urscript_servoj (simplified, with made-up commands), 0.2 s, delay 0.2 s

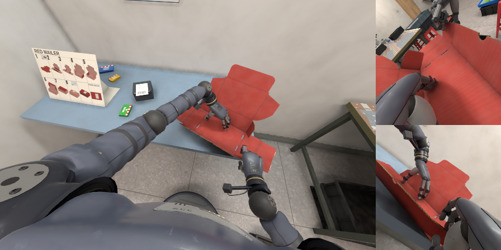R joints -26 35 -29 135 -41 -46 61, 383 -168 847, 53 4 -85, 84 6 53, 19, tips 17 23 106, 17 70 108, 6 44 74, -10 40 66, -22 39 60. L joints 56 -1 -48 42 76 -81 -83, 573 -40 815, 0 -3 -100, 34 94 -3, 96, tips 15 11 122, 21 -106 124, 4 -106 125, -12 -107 121, -28 -105 102. Torso joints 705. Base. Camera 118 17 1406, 56 14 -82, 24 -97 0
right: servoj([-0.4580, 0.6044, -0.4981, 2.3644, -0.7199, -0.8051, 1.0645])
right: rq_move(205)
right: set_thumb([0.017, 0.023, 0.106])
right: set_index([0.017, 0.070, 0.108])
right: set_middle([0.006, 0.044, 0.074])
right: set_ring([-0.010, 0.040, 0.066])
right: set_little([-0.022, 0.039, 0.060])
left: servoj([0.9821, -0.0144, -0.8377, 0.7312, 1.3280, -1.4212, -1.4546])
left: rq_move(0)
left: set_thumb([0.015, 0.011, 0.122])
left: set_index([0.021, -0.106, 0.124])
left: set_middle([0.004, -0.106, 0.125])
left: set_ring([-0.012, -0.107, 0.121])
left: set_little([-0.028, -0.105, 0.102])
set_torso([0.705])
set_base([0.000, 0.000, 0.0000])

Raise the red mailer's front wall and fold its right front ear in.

right: servoj([-0.4561, 0.6317, -0.4667, 2.3684, -0.6857, -0.8038, 1.0729])
right: set_thumb([0.017, 0.024, 0.106])
right: set_index([0.017, 0.071, 0.108])
right: set_little([-0.021, 0.039, 0.060])
left: servoj([0.9778, -0.0214, -0.8362, 0.6936, 1.3308, -1.4150, -1.4793])
left: rq_move(24)
left: set_thumb([0.016, 0.008, 0.123])
left: set_middle([0.005, -0.103, 0.126])
left: set_ring([-0.013, -0.107, 0.121])
set_base([0.000, 0.000, 0.0002])
